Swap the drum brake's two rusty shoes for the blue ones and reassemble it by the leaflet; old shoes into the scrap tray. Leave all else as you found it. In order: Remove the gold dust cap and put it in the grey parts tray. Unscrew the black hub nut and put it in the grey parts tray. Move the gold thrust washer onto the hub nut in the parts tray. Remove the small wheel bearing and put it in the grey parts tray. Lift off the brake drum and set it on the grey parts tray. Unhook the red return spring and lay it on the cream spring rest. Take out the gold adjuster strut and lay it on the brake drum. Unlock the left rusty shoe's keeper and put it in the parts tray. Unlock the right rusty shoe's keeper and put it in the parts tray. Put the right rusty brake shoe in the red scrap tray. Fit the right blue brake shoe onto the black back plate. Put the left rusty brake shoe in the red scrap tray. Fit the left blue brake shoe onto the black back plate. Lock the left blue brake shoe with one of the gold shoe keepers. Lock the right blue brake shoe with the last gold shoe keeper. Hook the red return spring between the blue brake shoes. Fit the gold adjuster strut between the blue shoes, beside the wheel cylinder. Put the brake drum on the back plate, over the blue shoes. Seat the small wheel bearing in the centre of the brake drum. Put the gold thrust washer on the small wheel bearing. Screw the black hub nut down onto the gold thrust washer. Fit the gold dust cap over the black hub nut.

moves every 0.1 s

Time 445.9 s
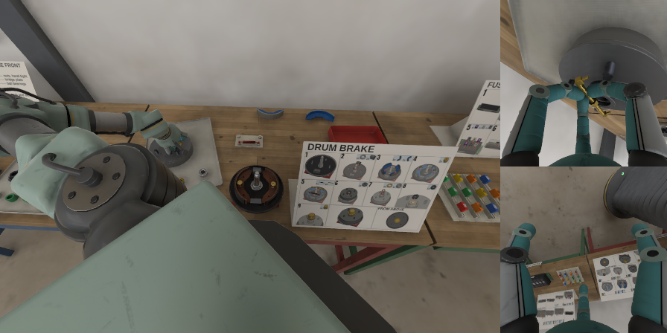C554 R629553214500600500433500575142t500418647i571541647m429541647e599498150 L422650393495586551475549416003t500513632i505496631m494495631e386559320 E548554

Le501503500
L499501498
hold
L499502499t500489493i487509488m512508489
L500501499
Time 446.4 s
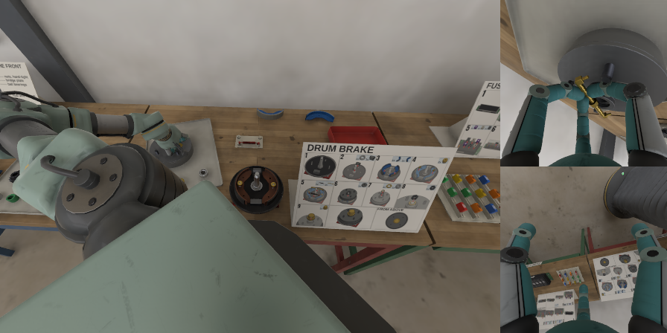C554 R629554214500600500433500575142t500418647i571541647m429541647e600499150 L422652393495586551475549416003t500513632i505496631m494495631e386561320 E548554

L500498499
hold
hold
hold
hold
hold
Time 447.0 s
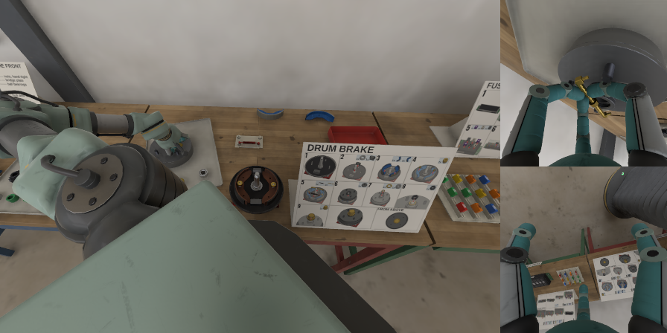C554 R629553214500600500433500575142t500418647i571541647m429541647e600499150 L422652393495586551475549416002t500513632i505496631m494495631e386561320 E548554

Li488508489
Lt500493495i493505493m507505494
Lt500500499i504499499m497500499
Lt500506500i511495501m490495501
Lt500506500i512495502m489495502
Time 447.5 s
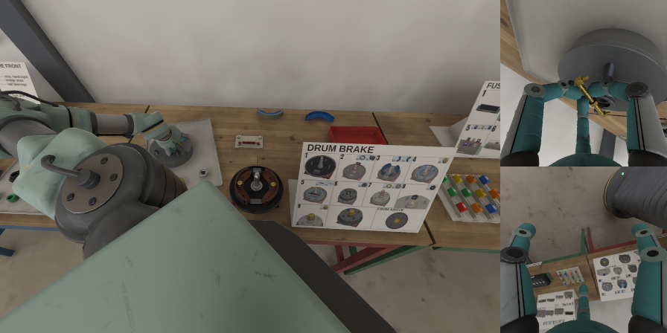C554 R629553214500600500433500575142t500418647i571541647m429541647e599499150 L422652393495586551475549416008t500516632i509494630m491494630e386561320 E548554

Lt500506501i511495503m491496503
Lt500502500i505498501
Li501499500
Lm499500500
Li499500500
hold
Lt500500501
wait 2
L499494498
